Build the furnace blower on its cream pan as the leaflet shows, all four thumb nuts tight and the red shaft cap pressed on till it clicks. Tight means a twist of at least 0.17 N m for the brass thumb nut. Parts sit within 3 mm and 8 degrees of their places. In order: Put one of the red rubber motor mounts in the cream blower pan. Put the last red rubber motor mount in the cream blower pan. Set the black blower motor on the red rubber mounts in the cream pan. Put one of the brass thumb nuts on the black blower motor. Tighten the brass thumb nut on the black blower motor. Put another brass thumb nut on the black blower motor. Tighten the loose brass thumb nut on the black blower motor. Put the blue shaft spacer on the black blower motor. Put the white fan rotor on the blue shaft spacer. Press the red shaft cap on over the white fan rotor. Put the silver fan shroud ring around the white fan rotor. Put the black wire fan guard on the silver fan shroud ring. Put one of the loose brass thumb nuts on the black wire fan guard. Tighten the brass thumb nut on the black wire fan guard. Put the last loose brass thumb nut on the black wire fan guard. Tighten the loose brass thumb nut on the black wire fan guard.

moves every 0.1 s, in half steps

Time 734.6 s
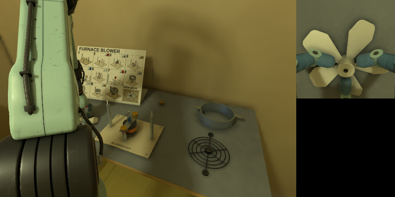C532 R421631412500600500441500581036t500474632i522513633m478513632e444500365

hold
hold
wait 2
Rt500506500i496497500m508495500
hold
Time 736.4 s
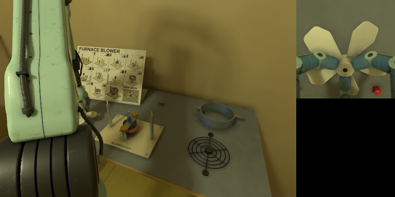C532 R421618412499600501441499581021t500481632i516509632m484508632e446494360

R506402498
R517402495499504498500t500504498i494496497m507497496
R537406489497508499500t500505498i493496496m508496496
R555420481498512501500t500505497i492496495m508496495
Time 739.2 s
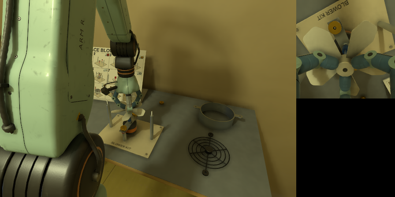C532 R480600392500600500479500598021t500480632i517508632m485508632e473474334

R500508500
R500510500
R500510500
R500510500
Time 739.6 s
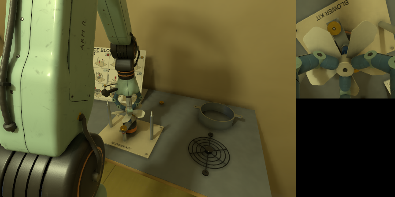C532 R480602392500600500479500598021t500480632i517508632m485508632e473474336

R500510500
R500510500
R500510500
R500512500
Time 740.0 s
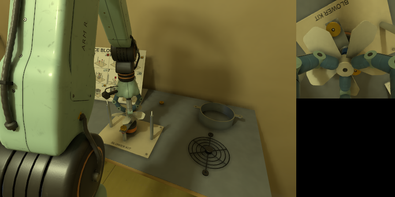C532 R480605392500600500479500598021t500480632i517508632m485508632e473475337

R500512500
R500510500
R500510500
R499510498
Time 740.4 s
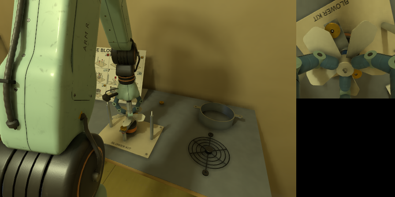C532 R480607392500600500479500598021t500480632i517508632m485508632e474476339

R499510498
R500508500
R500506500
R500504500
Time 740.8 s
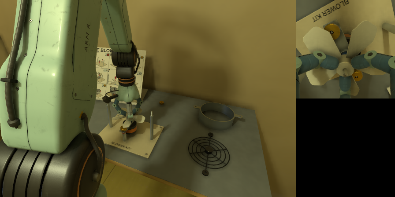C532 R480609392500600500479500598021t500480632i517508632m485508632e474477341

R500504500
R500504500
R500504500t500504498i494497496m505496496
R500500500i493496496m506496496
hold
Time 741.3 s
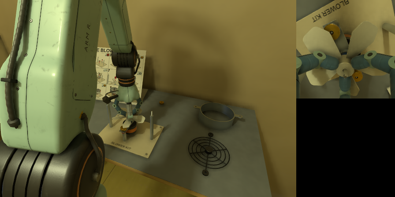C532 R480609392500600500479500598021t500481631i516508632m484508632e474477341

hold
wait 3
Rt500502499i497498498m503498498
Rt500500499i499500500m501500500
Rt500498500i502501500m498501500
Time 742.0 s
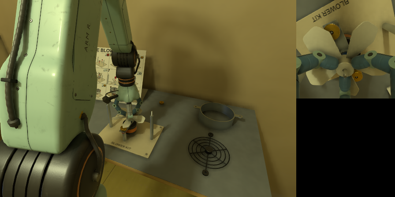C532 R480609392500600500479500598022t500480631i517508632m484508632e474477341

Rt500496500i504502500m496502500
Rt500494501i505503500m494504500
Rt500493501i505504500
Rt500494502
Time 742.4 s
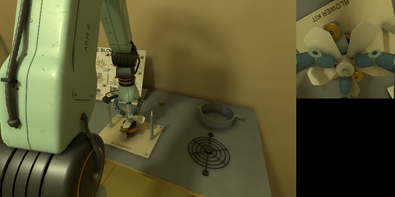C532 R480609392500600500479500598035t500474632i522512632m478512632e474477341

Ri501502501
Rt500497501
Rt500501501m500501501
R500498500t500502501
R500494500
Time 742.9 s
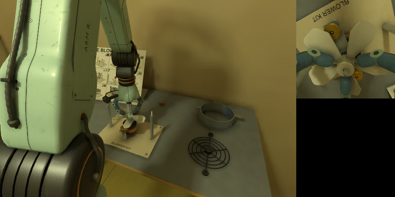C532 R480608392500600500479500598036t500473633i522513633m478513633e474477341

R500494500
R500496500
hold
hold
R498478501
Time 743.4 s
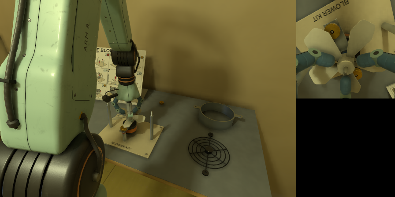C532 R480608392500600500479500598036t500474633i522513633m478513633e474477340

R495454504
R484436513
R471428525
R452440542
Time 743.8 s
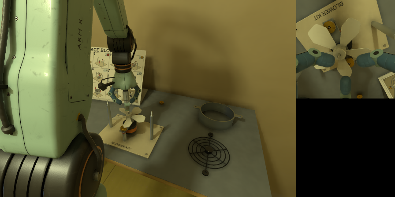C532 R476595395500600500479500598036t500474633i522513633m478513633e472473332

R436460555500502500500
R427484563
R424502567499502503500
R423516565
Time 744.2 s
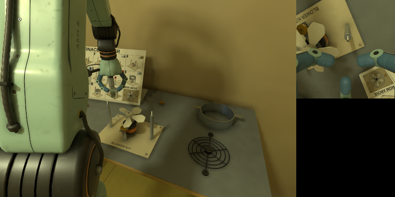C532 R461590408500600500481500598036t500474633i522513633m478513633e467476339

R423524565501502502500
R425526564502504499500
R425528564
R425530564501502502500
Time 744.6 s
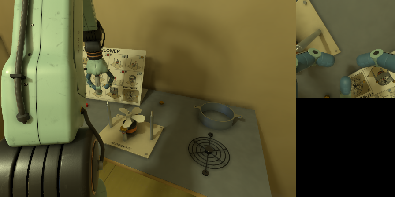C532 R444595422501600499483501599036t500474633i522513633m478513633e459485352

R427532563
R430538560503502501500
R432548559503502501500
R438558554503502501500
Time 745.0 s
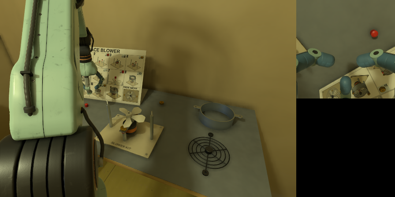C532 R428603436500600499484501599036t500474633i522513633m478513633e450498364

R444568547503502501500
R457576538
R470580526
R485570515501502502500
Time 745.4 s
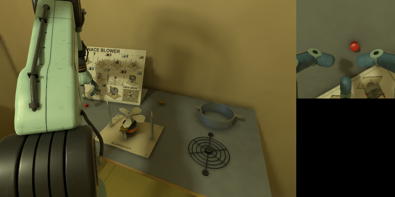C532 R418619444500600500485500599036t500474633i522513633m478513633e443513374

R496552506
R501528502
R500508500
hold
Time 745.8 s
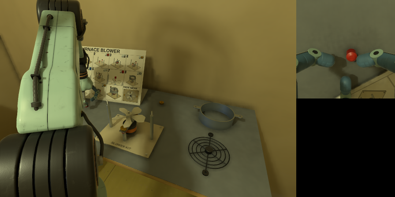C532 R417626445500600500486500599036t500474633i522513633m478513633e442518376

hold
R500502500
R496504502
R495506504
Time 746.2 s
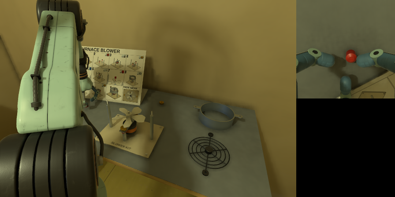C532 R416627445500600500486500599036t500474633i522513633m478513633e442518376

R493506505
R491506504502500499500
R491508504
R493508503
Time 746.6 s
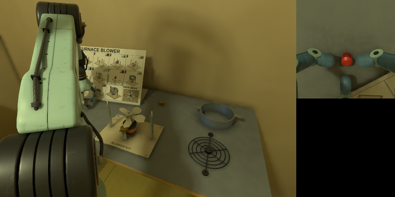C532 R415628446500600501486499599036t500474633i522513633m478513633e441520376

R496510502
R500510500
R500510500
R500510500
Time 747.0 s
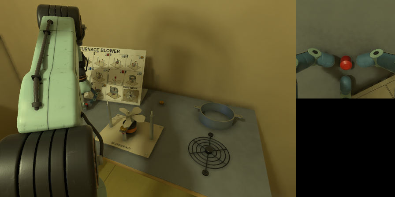C532 R415630446500600500486500599036t500474633i522513633m478513633e441522377

R501510502
R501510502
R500510500
R500510500
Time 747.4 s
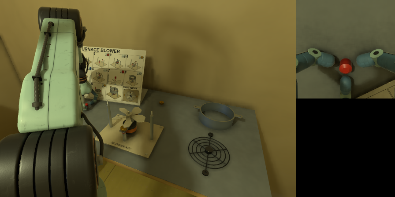C532 R415633446500600501486499599036t500474633i522513633m478513633e440523378

R500508500
R500506500
R499504498
R500500500
R500500500
hold
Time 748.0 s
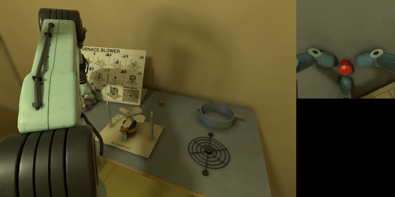C532 R415633446500600501486499599036t500474633i522513633m478513633e440524378

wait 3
Rm499500500
R499498498
R499496498
R500496500
hold
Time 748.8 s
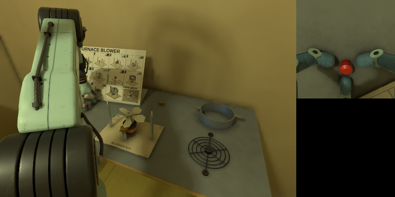C532 R415633446500600501486499599036t500474633i522513633m477513633e440523378

Rm501500500
hold
Rt500506500i495497500m506497500
Rt500512500i489494500m511494500
Rt500512500i489493500m511494500
Rt500501499i498499499m501499499
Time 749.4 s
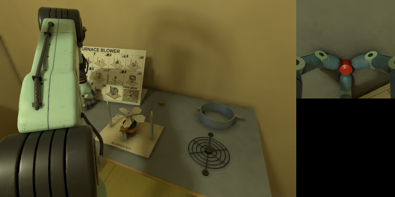C532 R415633446500600501486499599017t500484633i514509633m486509633e440523378

Rt500502497i494496496m506496496
Rt500508493i487493489m513492489
Rt500514490i481489484m520489484
Rt500513491m518490485
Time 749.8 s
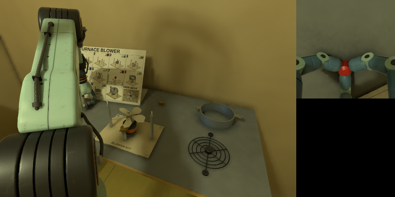C532 R415633446500600501486499599012t500485631i512507631m488507631e440523378

hold
hold
R500482500i482490485
R502460499
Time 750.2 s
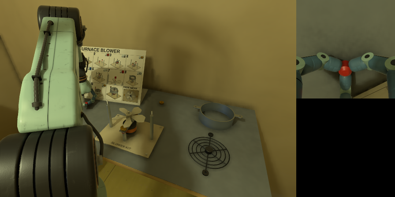C532 R415630446500600501486499599012t500485631i512507631m488507631e441522377

R508436494
R518418486
R532412473497502499500
R543414462
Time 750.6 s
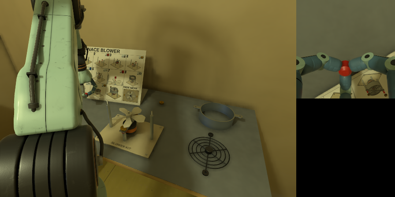C532 R420612442500600500487500599012t500485631i512507631m488507631e444510372

R556426453498504501500
R566438446
R573448441499504498500
R576458438499506498500
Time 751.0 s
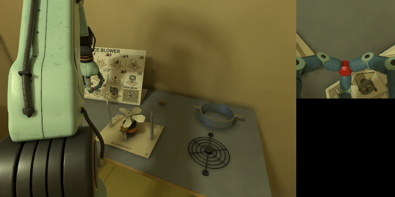C532 R434600430500600501490499599012t500485631i512507631m488507631e453493360

R579464434497506499500
R580468432497506499500
R580470432498506501500
R579472434498504501500
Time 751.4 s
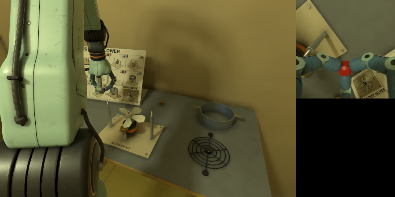C532 R452593415499600501494499600012t500485631i512507631m488507631e462481347

R581474434497504499500
R582478433497506499500
R582490433497506499500
R579504434499504498500
